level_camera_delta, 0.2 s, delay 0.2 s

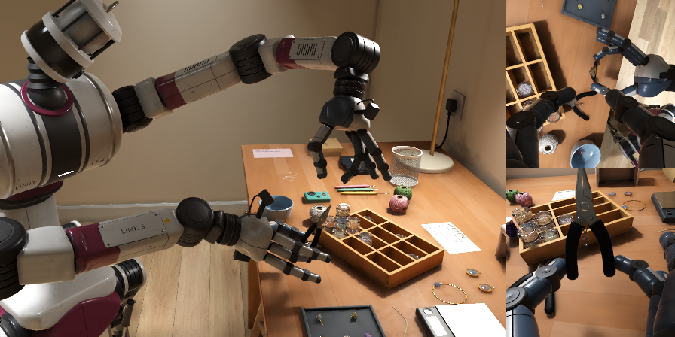R 104 509 807, 92 33 20, 21 1 -98, 47, tips 0 -33 145, 23 77 145, 0 31 146, -23 78 145. L 159 371 847, -17 90 -40, -94 -28 -22, 31, tips 0 25 145, 23 -102 129, 0 -24 147, -23 -102 129. Camera 576, 0 39 92, 100 0 0

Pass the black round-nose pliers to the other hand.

R510494503504497480485t500510498i500500500m500484496r500500500 L496510495500500500499t500500500i500499500m500500500r500500500
